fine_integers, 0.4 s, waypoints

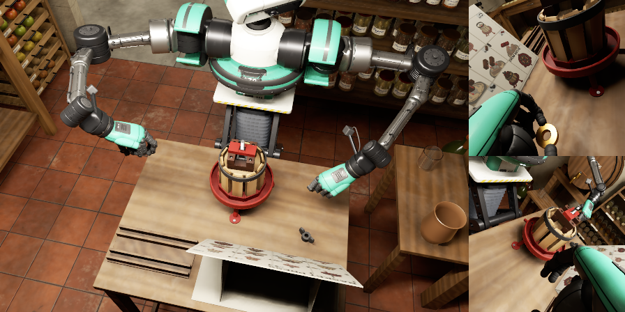R 423 -269 271, 0 0 -100, -34 94 0, 46, tips 15 16 124, 24 77 126, 7 77 125, -10 40 66, -21 39 60. L 328 273 112, -19 -15 -97, -62 78 0, 16, tips 17 -25 107, 17 -66 108, 6 -44 65, -10 -42 58, -22 -41 53. Base. Camera 1008 140 1146, -58 -12 -81, -21 98 0
42283,-26876,27109,-5471,30920,49,4590,1489,1621,12448,2362,7691,12556,662,7730,12540,-970,4044,6576,-2149,3878,5984,32812,27269,11171,9577,-27480,1142,1564,1744,-2464,10692,1744,-6627,10826,613,-4431,6478,-965,-4173,5760,-2168,-4093,5259,0,0,0

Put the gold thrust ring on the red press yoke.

42283,-26860,27113,-5476,30928,50,4648,1496,1631,12450,2340,7751,12550,672,7658,12532,-972,4020,6511,-2131,3873,5990,33487,14971,22353,6664,-28220,853,38,1659,-2592,10567,1834,-6088,10676,614,-4432,6469,-970,-4186,5734,-2106,-4017,5325,0,13,1
